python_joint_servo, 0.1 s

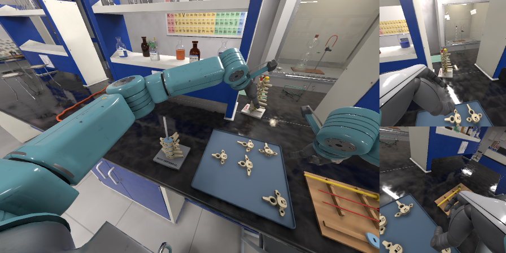R joints 90 42 -83 114 58 -105 144, 509 -204 174, 26 29 -92, 34 -92 -19, 28, tips 16 17 107, 16 76 107, 6 44 74. L joints 96 15 -78 74 59 -61 88, 644 -28 283, 13 -57 -81, -98 -21 -1, 29, tips 15 -16 124, 15 -78 125, 7 -44 74. Torso joints 360. Base. Head 23 40. Camera 129 33 526, 71 30 -64, 40 -92 0
right.servo_j([1.579, 0.733, -1.444, 1.986, 1.011, -1.829, 2.518])
right.gripper.move(0.028)
right.move_thumb(0.016, 0.017, 0.107)
right.move_index(0.016, 0.076, 0.107)
right.move_middle(0.006, 0.044, 0.074)
left.servo_j([1.682, 0.266, -1.359, 1.296, 1.032, -1.061, 1.533])
left.gripper.move(0.029)
left.move_thumb(0.015, -0.016, 0.124)
left.move_index(0.015, -0.078, 0.125)
left.move_middle(0.007, -0.044, 0.074)
torso.move(0.360)
base.move(0.000, 0.000, 0.000)
head.move(0.407, 0.693)

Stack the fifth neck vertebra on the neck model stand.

right.servo_j([1.556, 0.859, -1.453, 2.006, 1.011, -1.881, 2.620])
right.move_index(0.016, 0.076, 0.108)
left.servo_j([1.571, 0.243, -1.432, 1.340, 0.811, -1.030, 1.782])
left.gripper.move(0.030)
left.move_thumb(0.016, -0.016, 0.124)
left.move_index(0.015, -0.077, 0.125)
